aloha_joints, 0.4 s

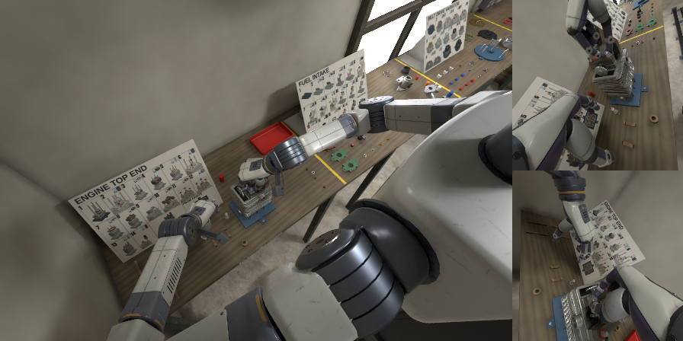R joints 49 11 -84 103 25 -69 46, 419 132 228, 0 0 -100, 71 71 0, 1, tips 13 36 123, 16 58 125, 6 45 63, -10 43 56, -22 42 51. L joints 20 72 -55 109 72 -29 -19, 417 296 170, 0 1 -100, -67 74 0, 81, tips 15 2 124, 24 -95 125, 6 -95 125, -10 -40 66, -22 -39 59. Torso joints 938. Base. Camera 88 344 950, 44 -31 -84, -58 -82 0
[0.341, 1.259, -0.966, 1.907, 1.265, -0.509, -0.338, 0.85, 0.015, 0.002, 0.124, 0.024, -0.095, 0.125, 0.006, -0.095, 0.125, -0.010, -0.040, 0.066, -0.022, -0.039, 0.059, 0.864, 0.194, -1.462, 1.805, 0.430, -1.210, 0.811, 0.01, 0.013, 0.036, 0.123, 0.016, 0.058, 0.125, 0.006, 0.045, 0.063, -0.010, 0.043, 0.056, -0.022, 0.042, 0.051, 0.938, 0.000, 0.000, 0.000]

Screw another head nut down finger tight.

[0.342, 1.256, -0.967, 1.899, 1.272, -0.509, -0.348, 0.85, 0.015, 0.002, 0.125, 0.024, -0.095, 0.125, 0.006, -0.095, 0.125, -0.010, -0.040, 0.065, -0.021, -0.039, 0.060, 0.783, 0.102, -1.435, 1.790, 0.220, -1.467, 1.126, 0.00, 0.021, 0.052, 0.118, 0.018, 0.044, 0.119, 0.006, 0.045, 0.063, -0.010, 0.043, 0.056, -0.021, 0.041, 0.051, 0.939, 0.000, 0.000, 0.000]
